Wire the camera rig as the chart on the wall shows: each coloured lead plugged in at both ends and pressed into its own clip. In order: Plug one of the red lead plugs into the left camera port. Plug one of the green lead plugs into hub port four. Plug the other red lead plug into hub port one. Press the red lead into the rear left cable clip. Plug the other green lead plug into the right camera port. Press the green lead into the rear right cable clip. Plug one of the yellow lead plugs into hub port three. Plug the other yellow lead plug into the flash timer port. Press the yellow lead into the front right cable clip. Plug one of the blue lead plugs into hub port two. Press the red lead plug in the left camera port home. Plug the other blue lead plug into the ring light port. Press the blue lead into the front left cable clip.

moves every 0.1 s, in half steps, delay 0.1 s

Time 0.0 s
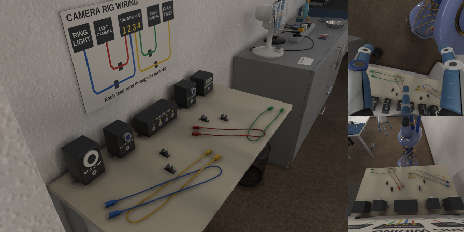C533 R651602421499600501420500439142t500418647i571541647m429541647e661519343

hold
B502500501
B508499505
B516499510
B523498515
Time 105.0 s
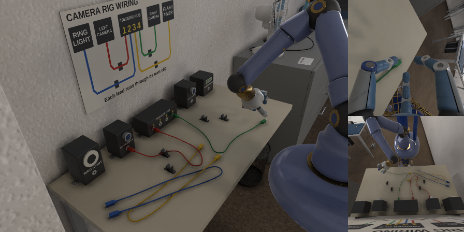C533 R587653490554572543582464456041t500472646i525515647m475515647e611553458

R500544500t500501500i499499500m501499500
R499538499t500504499i494497498m507496498
R499522499t500501500i499499500m501499500
hold
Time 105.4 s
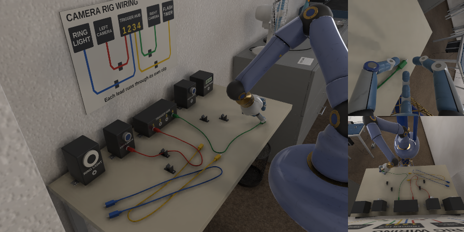C533 R587661490555572543582464455033t500475646i521512646m479512647e608558462

R500500500
R500500500
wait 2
R513504496500504500500
R523510494500506500500e514506505
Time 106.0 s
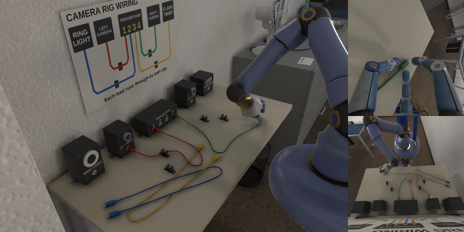C533 R587663490554572543582464456031t500477646i521511646m480511647e608559462

R521518496e513514510
R513524498500502500500
R507524499500502500500
R501520499
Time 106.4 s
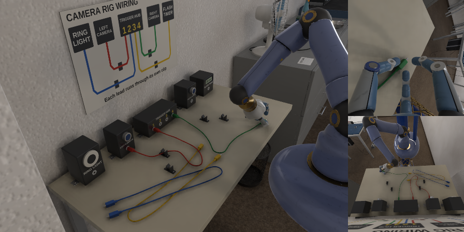C533 R590666489556572542581465453031t500477646i521511646m480511647e610562464

R500512500
Rt500497501m499500500
R501506499
Rt500495502m497499500
R501506499t500498502i498499500m500497500
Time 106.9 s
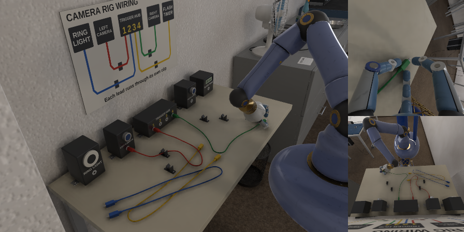C533 R590668489556572542581465453028t500480645i521511646m481513646e609563465

R501510499t500501502i496498500m502497501
R501514499
Rt500501502i496498500m502497501
Rt500501502i496498500m502496501
Rt500500502i496498500
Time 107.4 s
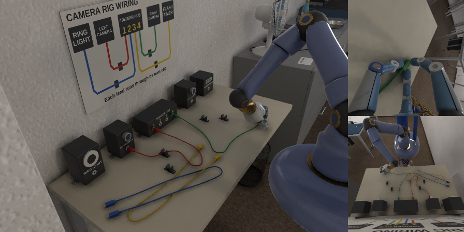C533 R590669489556572542581465453018t500486644i517509647m486511646e609564465

Rt500498501i497498499m501496499
Rt500503498i490495494m508492494
Rt500508495i485491490m514488489
R503500500t500509496i486492491m515488490
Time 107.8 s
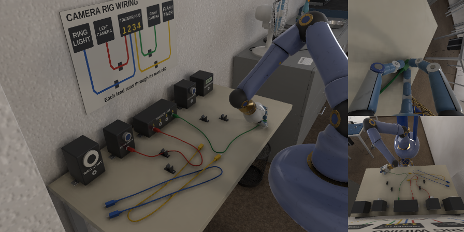C533 R590669489556572542581465453011t500488644i512507645m488510646e609564465

R503490500t500509496i488493493m515487490
R501480501t500510495i490495494
R500470500t500508496i496498498m512489492
R499466499t500506497i501501501m509491494
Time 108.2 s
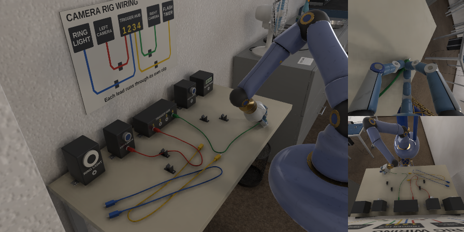C533 R591667489556572542581465453005t500488644i505502641m490509645e609562464

R500468500m508490494e511480489
R500480500
Ri501501501
hold
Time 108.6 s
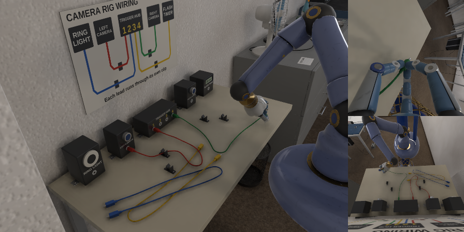C533 R591661489556572542581465453006t500488644i506503642m490509645e611558462

hold
Ri500499500m507489494
R494492509503494500500
R483480526504484501500
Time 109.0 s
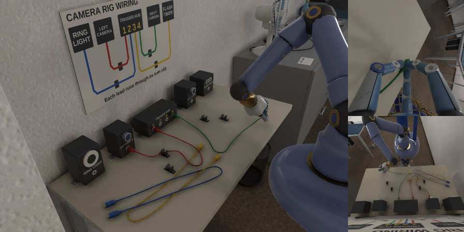C533 R591661489556572542581465453007t500488644i507504642m490509645e611558462

R472468543507472504500
R465464556510460507500
R460468561513452510500t500508496m508488494e529472478
R458474563513446513500t499510495i498498499m510487492e539478483
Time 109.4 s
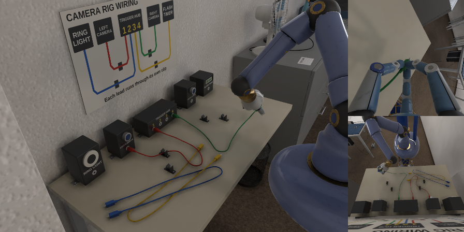C533 R585655498545571554589469467007t500487645i507503642m489509645e612553458

R460480564511444514500t499511494i496497498m511486491e545484485
R458486563511442514500t499512493i496497497m512485490e551492488
R455492560510442515500t499512493i497498498e555502492
R454494553509442517500t499511494i498499499e559510497
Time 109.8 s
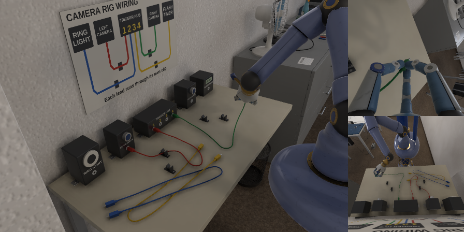C533 R575651511514568572598478502006t500488644i506502642m489508645e621550456

R448496544506442517500e562520502
R442498536504442518500t499512493i498499499m512484489e567532506
R437500528503442520500e567544512
R431502519500442520500e561554518
